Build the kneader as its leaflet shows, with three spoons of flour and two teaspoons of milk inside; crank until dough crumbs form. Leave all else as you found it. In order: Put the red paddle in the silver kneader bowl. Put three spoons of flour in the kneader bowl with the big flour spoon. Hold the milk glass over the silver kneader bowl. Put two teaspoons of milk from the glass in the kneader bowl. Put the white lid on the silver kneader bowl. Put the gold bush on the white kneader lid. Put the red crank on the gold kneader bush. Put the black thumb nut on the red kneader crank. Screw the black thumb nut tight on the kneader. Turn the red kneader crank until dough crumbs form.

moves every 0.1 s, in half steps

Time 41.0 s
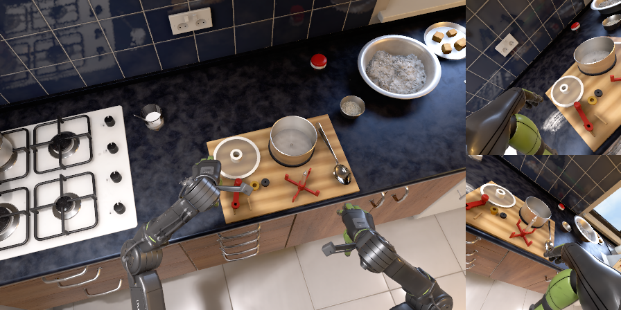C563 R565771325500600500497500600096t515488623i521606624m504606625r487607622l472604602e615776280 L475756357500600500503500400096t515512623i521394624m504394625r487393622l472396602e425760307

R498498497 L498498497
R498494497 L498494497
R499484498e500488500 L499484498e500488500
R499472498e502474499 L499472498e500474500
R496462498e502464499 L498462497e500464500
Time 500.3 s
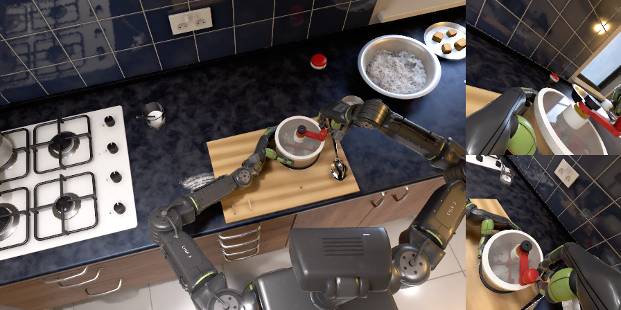C563 R562773408499600501437499578004t514537624i524557626m506556626r490540566l478539559e644742355 L531800412594526524525500403096t515527614i521386620m504387621r488388618l472395602e439767329

R455498407t501500500
R437496422
R422496445
R411496472
R409498504
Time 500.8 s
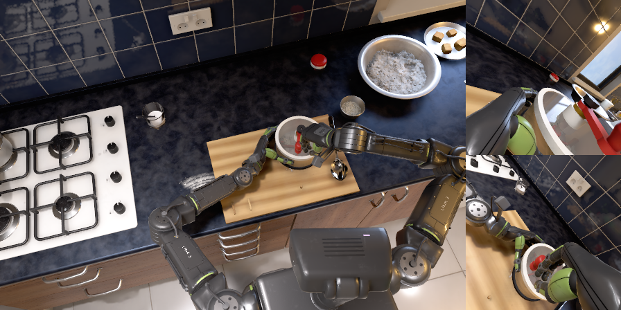C563 R544773391500600500437500578003t515537624i523555625m506556625r490540566l478539559e634741363 L532800412594526524524500403096t515527614i521386620m504387621r488388618l472395602e439767329

R414498534e417488542
R425498561m500501500
R442498581 Lt499499500m501502501r500499500
R464500594m500502500
R490500603
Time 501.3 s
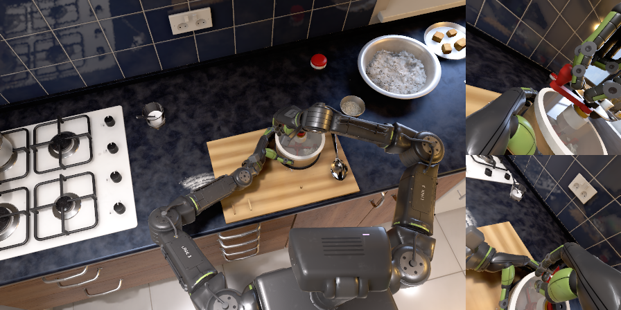C563 R526773409500600499437501578004t515537624i524556625m506556625r490540566l478539559e614740372 L531800412594526524524500403096t515526615i521386620m504387621r488387618l472395602e439767329

R516500602
R538500594
R559498579e510502497
R575498557m500501501e533502491
R587498529t499500500m500500501e553504484
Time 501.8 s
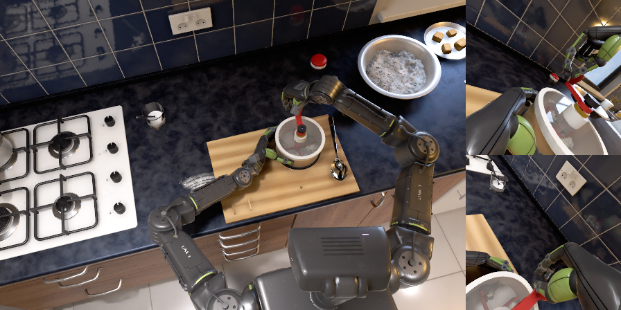C563 R537774432500600499437501578005t516537624i524556625m506557625r490540566l478539559e615741372 L531800412594526524524500403096t515525615i521386620m505387622r488387618l472395602e439767329

R590498499m500499500
R590502468 Lt501501500m500503501r500501500
R581496442
R563498420t499499500
R545498404
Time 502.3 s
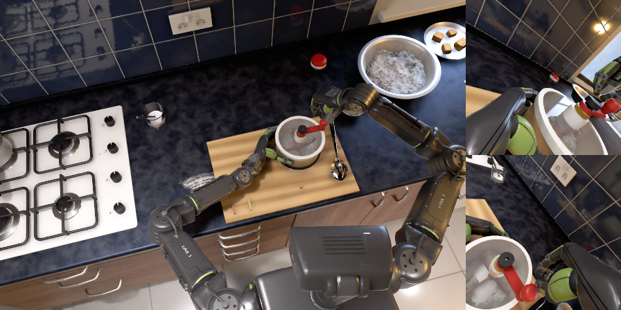C563 R559774422500600501437499578003t515538624i524556625m506556625r490540566l478539559e636743361 L531800412594526524524500403096t515527614i521386620m504388622r488388618l472395602e439767328

R522496396 Lt501499501i501505502m500501500r500499500
R498496394
R485496417e517492486
R489498461
R496498491
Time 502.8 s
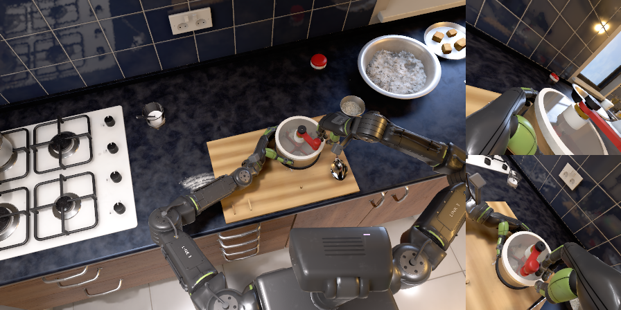C563 R560773400500600501437499578005t514537624i524557625m506556625r490540566l478539559e645742354 L531800412594526524524500403096t515527615i521386620m504387622r488387618l472395602e439767329

R499498498
hold
hold
hold
hold
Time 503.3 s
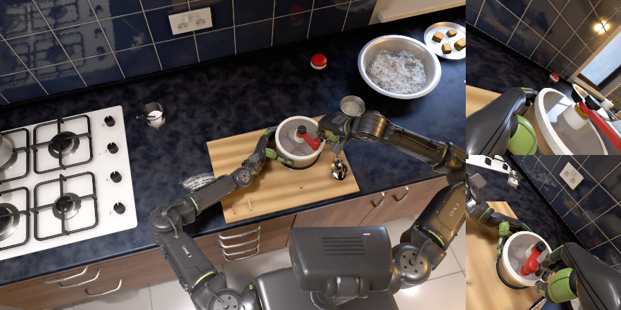C563 R560773400500600500437500578005t514537624i524556625m506556625r490540566l478539559e645742354 L531800412594526523524500403096t515527615i521386620m504387622r488387618l472395602e439767329

hold
hold
hold
hold
hold
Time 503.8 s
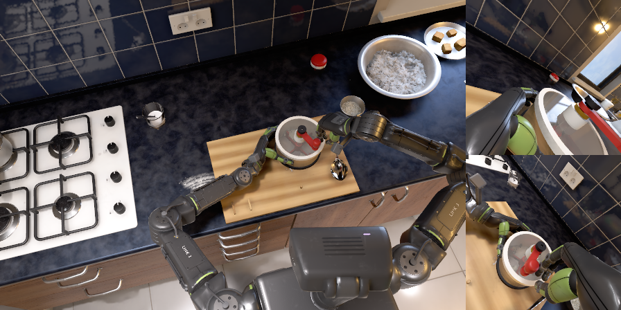C563 R560773401500600500437500578005t514537624i524556625m506556625r490540566l478539559e645742354 L531800412594526523524500403096t515527615i521386620m504387622r488387618l472395602e439767329

hold
hold
hold
R469494463
R438492434
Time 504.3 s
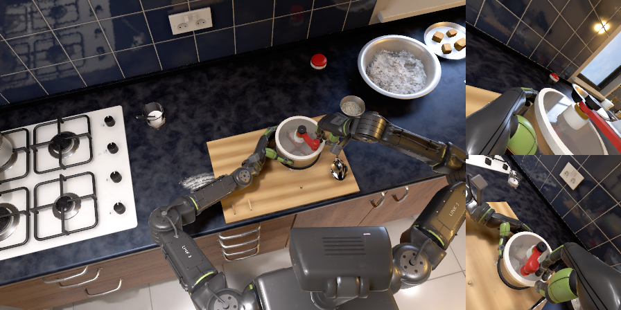C563 R557773398500600500437500578005t514537624i524556625m506556625r490540566l478539559e644742355 L531800412594526523524500403096t515527615i521386620m504387622r488387618l472395602e439767329

R419494442
R410498471
R407500505e413492550
R410500532e413488543
R423500557
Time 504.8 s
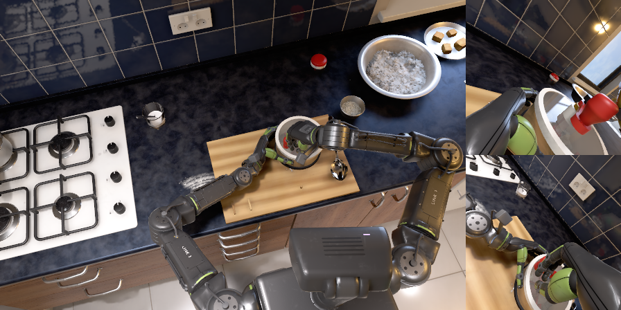C563 R534773395500600500437500578004t514537624i524556625m506555625r490540566l478539559e624740368 L531800412594526523524500403096t515527615i521386620m504387622r488387618l472395602e439767329

R440500577
R464498594
R488496604m500502501
R517494603
R539494595
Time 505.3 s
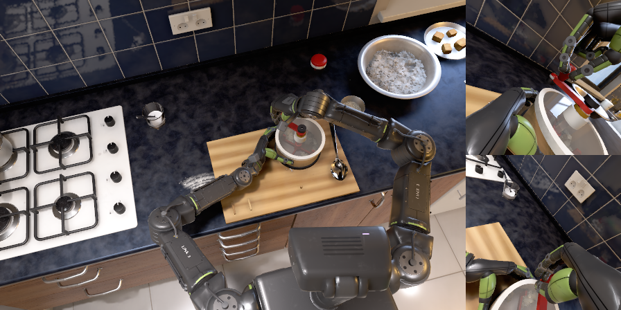C563 R526773420500600499437501578004t514537624i524556625m506556625r490540566l478539559e611741373 L531800412594526523524500403096t515527615i521386620m504387622r488387618l472395602e439767329

R561496579m501501500
R578498557e531500492
R590496529t500501500
R594496501m499499500
R588498469 Lt502499500i499506502m499502500r500501500
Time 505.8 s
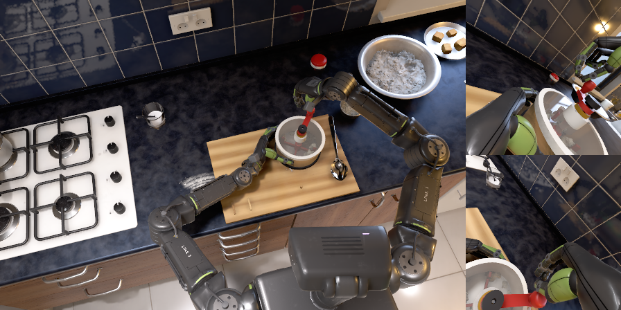C563 R547772433500600500437500578003t516538624i524556625m507557625r490540566l478539559e622742369 L531800412594526523524500403096t515527615i521386620m504387622r488387618l472395602e439767329

R581500442t499499500
R564502417
R545502401t499498501
R521500392t499498501e557498459
R496496392t500498501e538492470
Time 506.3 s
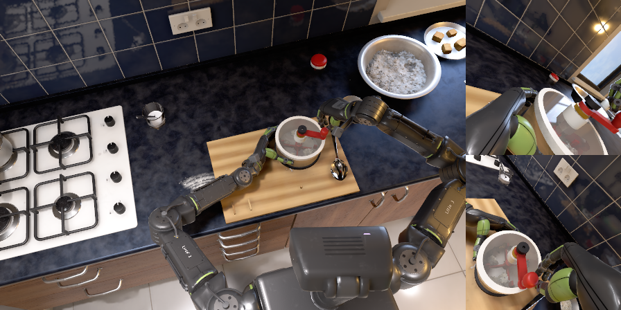C563 R562773411499600501437499578004t514537625i524556625m506556626r490540566l478539559e643744356 L532800412594526524524500403096t515526615i521386620m504388621r488388618l472395602e439767328

R467494403e507492495
R444496415t501500500e478494518
R425496436e452490537
R415500460e435492547
R411500490e422490549 Lt500499501i501506503r500499500
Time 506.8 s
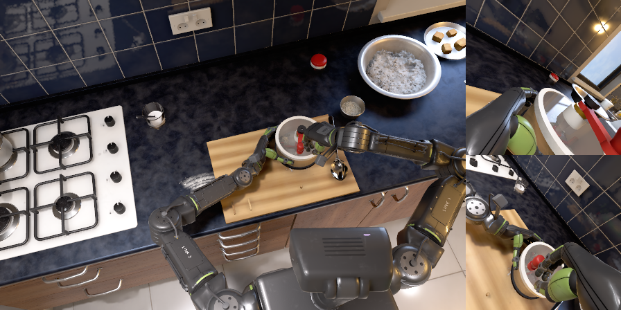C563 R546773391500600500437500578004t515537625i524556625m506556625r490540566l478539559e636741361 L532800412594526524524500403096t515526615i521386620m503388621r488388618l472395602e439767329

R414500514e417496545
R421498544e419502538
R430498570m501501500e423500530
R454500590e441500520
R476500601m501502500
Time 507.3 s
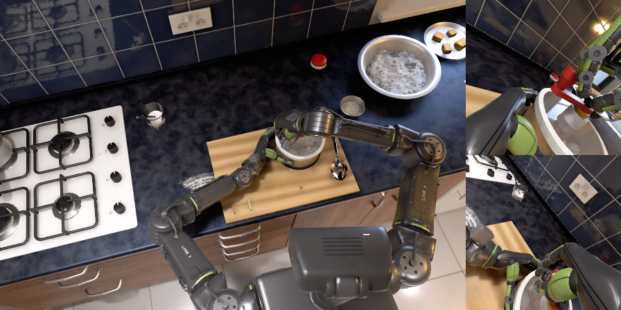C563 R526773406500600499437501578004t515537625i524556625m507555625r490540566l478539559e616740371 L531800412594526524524500403096t515526615i521386620m503388621r488387618l472395602e439767329

R503496604
R527494599m500502500
R552494586m500502501
R568496572
R581496545m499500500
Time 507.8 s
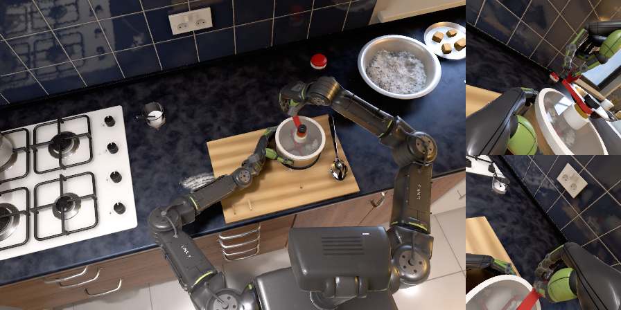C563 R535773431500600499437500578006t516536625i524556625m507558626r490540566l478539559e613742372 L531800412594526524524500403096t515526615i521386620m503388621r488387618l472395602e439767329

R590498516t499501499m499499500e560502481
R592500484
R587500457m500499500
R572500429t498499500 Lt500499500i500505502m501501501r500501500
R554496407
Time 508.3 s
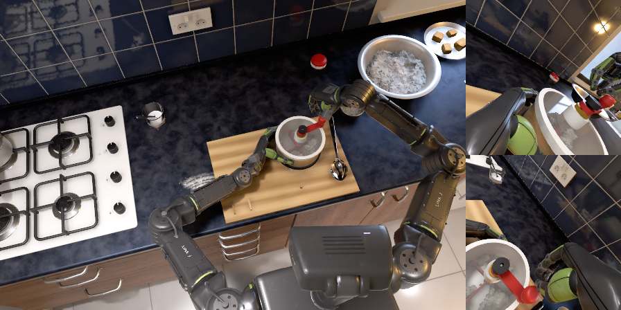C563 R558773425499600500437499578003t515539624i524556625m506557626r490540566l478539559e634743363 L531800412594526524524500403096t515526615i521386620m504388621r488387618l472395602e439767328

R530498395t499498501
R506498392t500498501
R479498395t501498501e520492483 Le502502503
R457498403
R437496419t501500500
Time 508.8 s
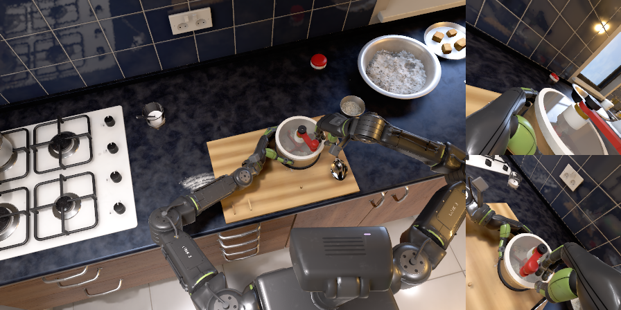C563 R557773397500600501437499578005t514536625i524557626m506557625r490540566l478539559e644743356 L532800412594526524524500403096t515526615i521386620m504388622r488388618l472395602e439767329

R421494441
R411498475
R410500505
R414500534e414492542
R423498557e424490532
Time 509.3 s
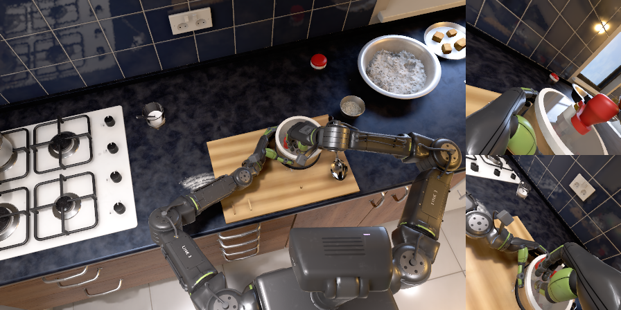C563 R534773394500600500437500578004t515537625i524556625m506556625r490540566l478539559e624741368 L531800412594526524524500403096t515526615i521386620m504388622r488388618l472395602e439767329

R442500581
R461502597
R490502606
R514498606
R541498596
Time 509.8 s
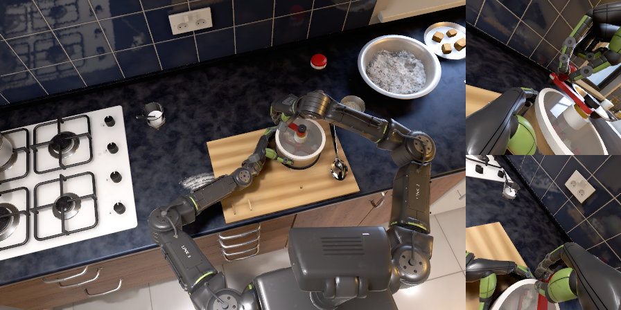C563 R526773420500600499437501578004t515537625i524556625m506556625r490540566l478539559e611742373 L531800412594526524524500403096t515526615i521386620m504388622r488388618l472395602e439767329

R560498580m501501500
R580498556
R582498532t499501500e545500487
R554498513m499500500
R518496502
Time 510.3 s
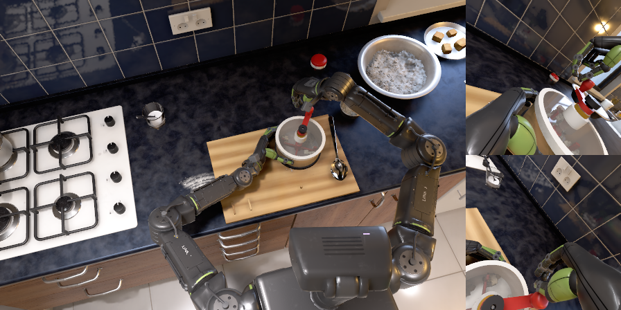C563 R544773434500600500437500578004t515538625i524556625m507557625r490540566l478539559e618742370 L532800412594526524524500403096t515526615i521386620m504388622r488388618l472395602e439767329

hold
hold
hold
hold
Rt499499499
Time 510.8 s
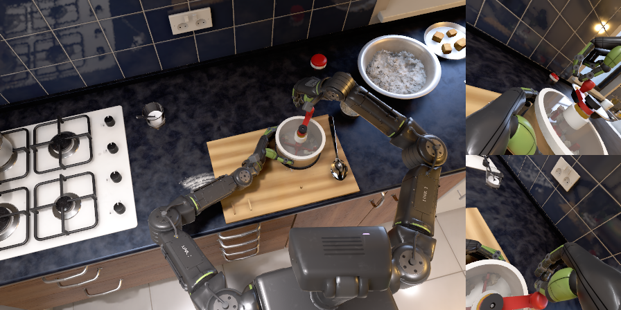C563 R544773434500600500437500578004t515538625i524556625m506557625r490540566l478539559e619742370 L532800412594526524524500403096t515526615i521386620m504388622r488388618l472395602e439767329

hold
hold
Rt500499500
hold
Rt500499501
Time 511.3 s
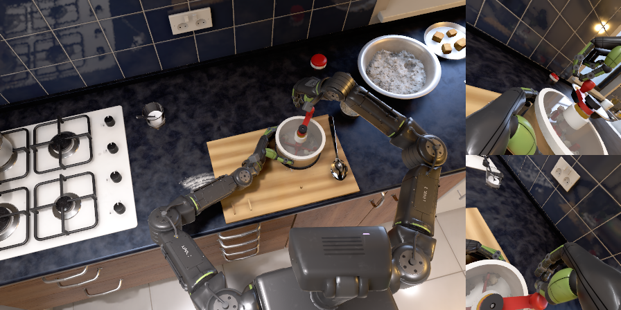C563 R543773434500600500437500578004t515537624i524556625m506557625r490540566l478539559e618742370 L532800412594526524524500403096t515526615i521386620m504388622r488388618l472395602e439767329

hold
hold
hold
hold
R547498483t501500500
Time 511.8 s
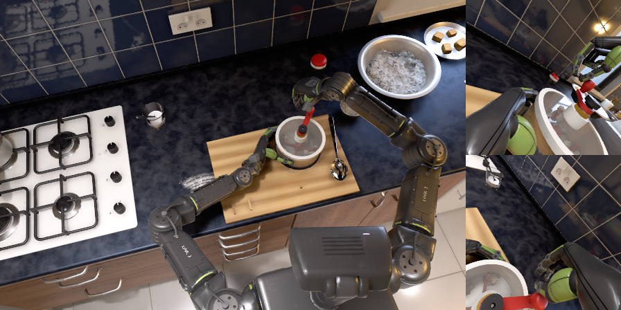C563 R543773434500600500437500578004t514537624i524556625m506557625r490540566l478539559e618742370 L532800412594526524524500403096t515526615i521386620m504388622r488388618l472395602e439767329

R590496468
R594494445 Lt501496502i499507502m500504501r500499500l500501501
R570494423t500498501
R542496404t500498501 Li500507503
R518498394t500498501e555498460 Li500508504r500501500
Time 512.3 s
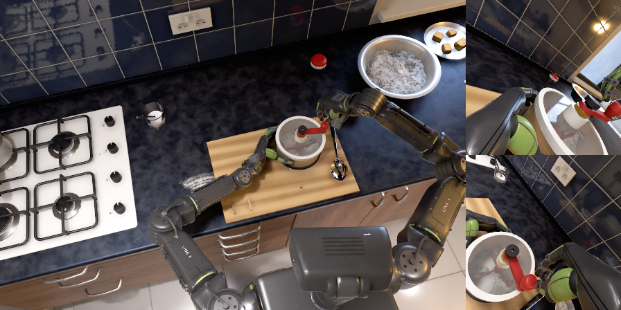C563 R562772417499600501437499578004t515537625i524556625m506557625r490540566l478539559e640744358 L532800411594526523524500403096t515524616i521386620m504387622r488387618l473397603e439767328

R493500394e535494473
R471500401e507492493
R448500417t500501499
R429498435
R416498462
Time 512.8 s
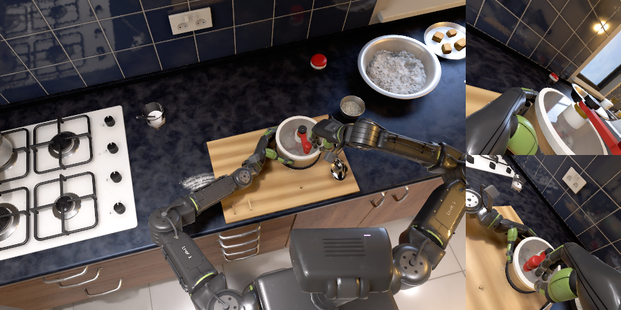C563 R552773393500600500437499578005t515537624i524556625m506557625r490540566l478539559e641743358 L532800411594526523524500403096t515524616i521386620m504388622r488388618l473397603e439767329

R412498487 Lt500499500i500509503r500499500
R414498517
R418498544
R431498569e428492530
R448498589
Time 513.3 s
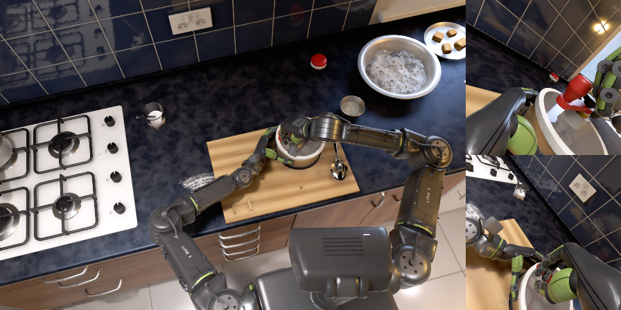C563 R530773401500600499437501578004t515537624i524556625m506555625r490540566l478539559e619741370 L531800412594526523524500403096t515525616i521387620m504388622r488387618l473397603e439767329

R473498603m501501501
R498498607
R529496602503500500500
R554496589m500501500
R573498568
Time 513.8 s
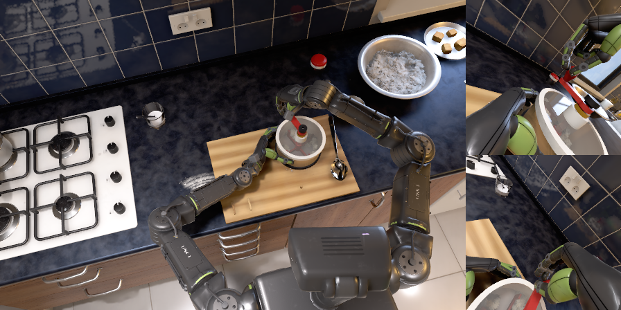C563 R532772429500600499437501578004t515537624i524556625m507557626r490540566l478539559e612742373 L531800412594526523524500403096t515525616i521387620m504388622r488387618l473397603e439767329

R586498544e543502489
R592496515t499501500
R591496486
R583500455t498500500
R570498430t498499501
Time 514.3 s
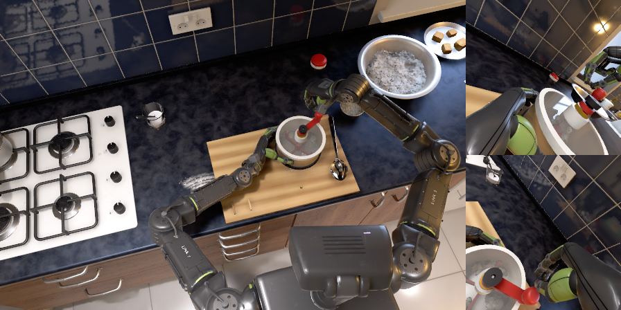C563 R555772430500600501437500578003t515539624i524556625m507557625r490540566l478539559e629744366 L531800412594526523524500403096t515525616i521387620m504388622r488387618l473397603e439767328

R551500410t499498501
R530500397
R505500393t501498500e542496470
R482500395e523494481
R455498407t501500500e493492505
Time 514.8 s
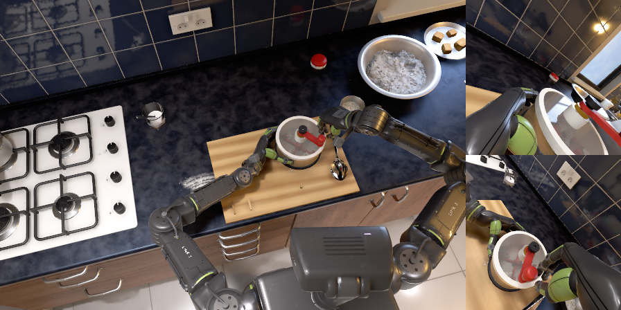C563 R560773403500600501437499578005t514537625i524557626m507557625r490540566l478539559e644744355 L531800412594526523524500403096t515525616i521387620m504388622r488387618l473397603e439767328

R437496422
R422496445
R415496470 Lt499499500i501508503m500504501r500501500
R410498501
R412496528
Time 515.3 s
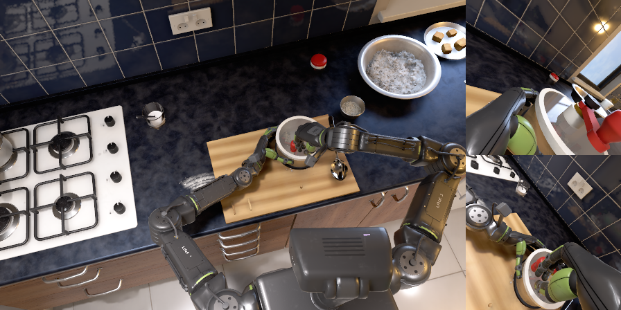C563 R539772392500600500437500578004t515537625i524556625m506556625r490540566l478539559e629742366 L531800412594526523524500403096t515525615i521387620m504389622r488388618l473397603e439767329

R425496556e423494533
R441498579e431494524
R467498598e450502516
R492498606e465506510
R518498605e479506505
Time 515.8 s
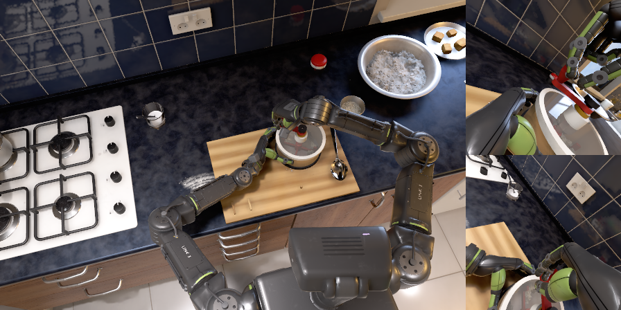C563 R526772415501600499437501578004t515537625i524556625m507556625r490540566l478539559e612741372 L531800412594526523524500403096t515525615i521387621m504389622r488388618l473397603e439767329

R540498597e496504501
R560498577
R575494560
R587494532
R593492502
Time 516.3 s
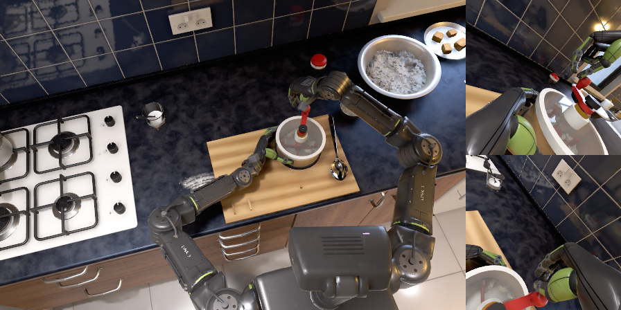C563 R543772434500600500437500578004t516537625i524556625m507557625r490540566l478539559e617743371 L531800412594526523524500403096t514525615i521387621m504389622r488388618l473397603e439767329

R589496470 Lt500498501i500507503m500503501r500499500
R580498443
R562500419t499499500e578500454
R542500404e572500456
R516500395e552500463
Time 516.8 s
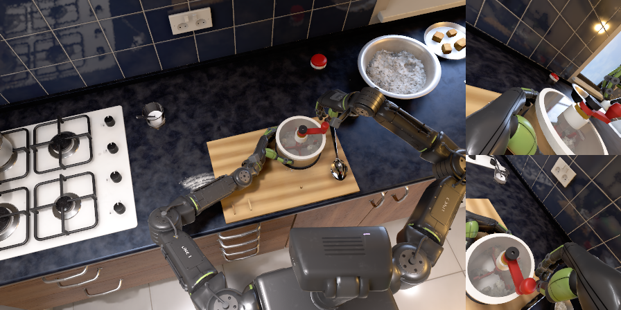C563 R562772417500600501437499578004t514538624i524556625m507557625r490540566l478539559e640744359 L531800412594526523524500403096t515524616i521387621m504388622r488387618l473397603e439767328

R493500394t500499500e533494474
R469500402e510496493
R448500414t501500500
R431500434
R420500457
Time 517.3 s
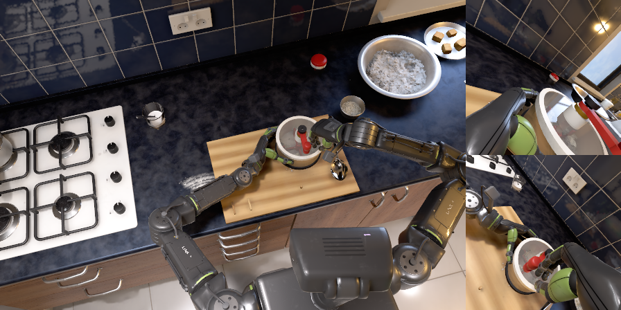C563 R552772393500600501437499578004t515537624i524556625m507557625r490540566l478539559e640743359 L531800412594526523524500403096t515524616i521387621m504388622r488387618l473397603e439767329

R413502488
R414500517
R423498548e421496537
R435498564e435494527
R463498544
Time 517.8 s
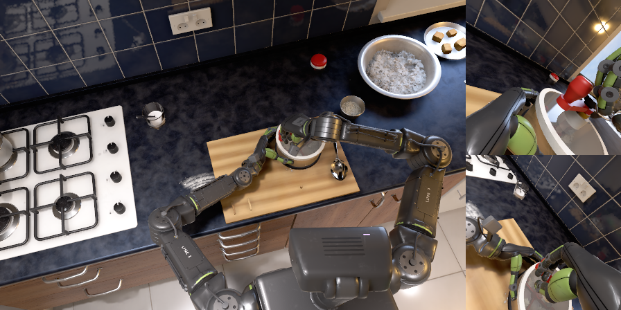C563 R530773401500600500437501578004t515537624i524556625m506555625r490540566l478539559e619742370 L531800412594526523524500403096t515524616i521387621m504389623r488387618l473397603e439767329

R490498514
hold
hold
R502498499
hold
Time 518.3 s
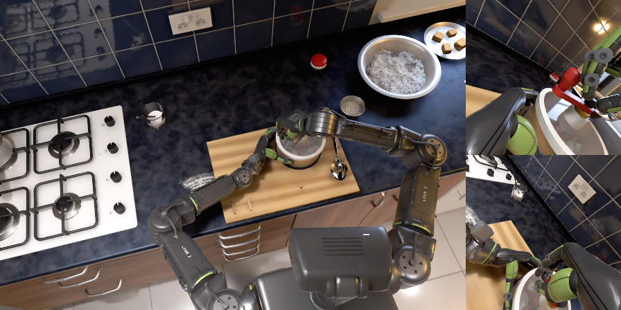C563 R529773403500600500437500578004t515537624i524556625m507556625r490540566l478539559e618742371 L531800412594526523524500403096t515524616i521387621m504389623r488387618l473397603e439767329

hold
hold
hold
Rm499501501
hold
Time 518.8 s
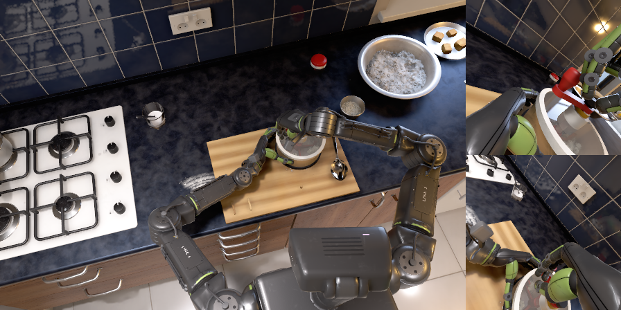C563 R529772403500600500437500578004t515537624i524556625m506556625r490540566l478539559e618742371 L531800412594526523524500403096t515524616i521387621m504389623r488387618l473397603e439767329

Lt501499501i499508503m501503501r500501500
hold
hold
Rm501500500
hold
